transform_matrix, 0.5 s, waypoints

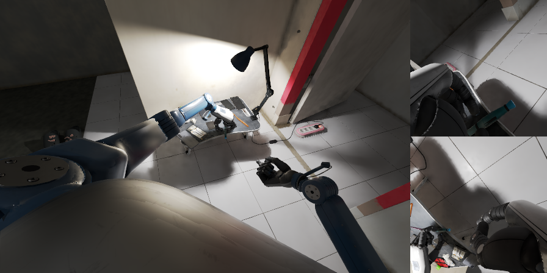R 636 14 460, 47 88 3, 1 3 -100, 0, tips 46 111 135, 41 156 173, 7 57 91, -14 54 83, -31 53 78. L 884 284 254, 4 -9 -100, -42 90 -9, 13, tips 25 -42 155, 25 -91 156, 9 -61 105, -14 -57 94, -30 -56 85. Camera 124 37 1115, 57 31 -76, 47 -88 0
right matrix: 0.882 0.013 0.471 0.636 -0.471 0.030 0.882 0.014 -0.003 -0.999 0.032 0.460; gripper: 0.000; thumb: 0.046 0.111 0.135; index: 0.041 0.156 0.173; middle: 0.007 0.057 0.091; ring: -0.014 0.054 0.083; little: -0.031 0.053 0.078
left matrix: -0.907 -0.420 0.039 0.884 -0.422 0.903 -0.085 0.284 0.001 -0.094 -0.996 0.254; gripper: 0.013; thumb: 0.025 -0.042 0.155; index: 0.025 -0.091 0.156; middle: 0.009 -0.061 0.105; ring: -0.014 -0.057 0.094; little: -0.030 -0.056 0.085

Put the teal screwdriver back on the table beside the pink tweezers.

right matrix: 0.882 0.013 0.471 0.636 -0.471 0.030 0.882 0.014 -0.003 -0.999 0.033 0.460; thumb: 0.046 0.112 0.135; index: 0.041 0.156 0.172; middle: 0.007 0.057 0.090; little: -0.031 0.053 0.077
left matrix: -0.911 -0.410 0.049 0.884 -0.413 0.907 -0.087 0.285 -0.009 -0.099 -0.995 0.247; middle: 0.008 -0.062 0.105; little: -0.030 -0.056 0.084
